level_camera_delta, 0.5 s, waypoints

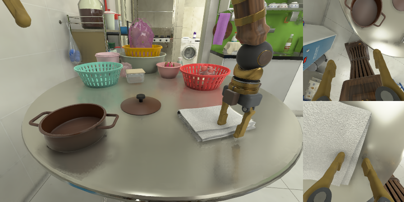R 245 256 363, -1 100 2, 34 2 -94, 48. L -212 -16 177, 0 100 0, 76 0 65, 100. Camera 1020, 0 43 90, 100 -1 0

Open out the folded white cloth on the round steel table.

R525501434499468500499 L500500500500500500500
